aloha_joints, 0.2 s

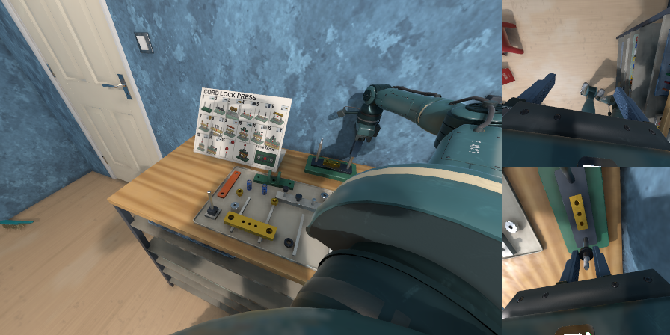R joints 48 95 -58 56 98 -84 -65, 268 -744 934, 0 0 -100, 44 -90 1, 25. L joints 97 75 -78 129 94 -99 63, 365 301 1037, 17 3 -98, 17 -99 0, 110. Torso joints 377. Base. Head -42 38. Camera 93 -58 1318, 58 -53 -62, -67 -74 0
[1.688, 1.306, -1.360, 2.245, 1.641, -1.728, 1.108, 1.00, 0.845, 1.665, -1.010, 0.970, 1.714, -1.466, -1.134, 0.23, 0.377, 0.000, 0.000, 0.000, -0.734, 0.666]

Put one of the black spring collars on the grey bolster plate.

[1.688, 1.306, -1.360, 2.245, 1.641, -1.728, 1.108, 1.00, 0.823, 1.653, -1.046, 0.961, 1.744, -1.417, -1.141, 0.00, 0.377, 0.000, 0.000, 0.000, -0.732, 0.666]
